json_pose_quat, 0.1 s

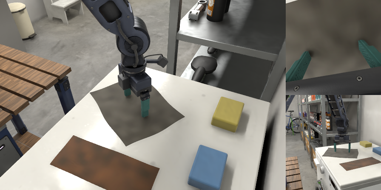R 654 194 868, 0 0 -100, 85 -53 0, 100. Camera 932 -262 1373, -36 65 -67, 88 47 -2
{"arm": {"position": [0.654, 0.194, 0.868], "rotation": [0.002, 0.873, 0.487, -0.001], "gripper": 0.100}}

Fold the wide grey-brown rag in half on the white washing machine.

{"arm": {"position": [0.654, 0.194, 0.861]}}
